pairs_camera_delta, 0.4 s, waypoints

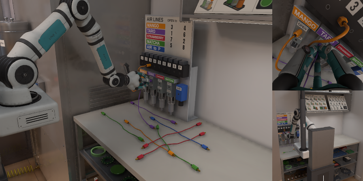R 58 -54 1437, 74 1 67, 56 52 -64, 5, tips 0 -11 148, 10 -3 147, 5 9 141, -7 8 148, -9 -2 150. Base. Camera 594, 0 -95 -32

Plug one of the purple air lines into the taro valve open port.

position x=-3 y=+1 z=-3 rotation rx=+0.1 ry=+0.1 rz=+0.0 grip=-5 thumb thumb_x=+0 thumb_y=+2 thumb_z=-1 index index_x=-6 index_y=+1 index_z=-2 middle middle_x=-3 middle_y=-3 middle_z=-2 ring ring_x=+6 ring_y=-7 ring_z=-5 little little_x=+10 little_y=+3 little_z=-6 | base forward=+0 left=+0 turn_left=+0.0
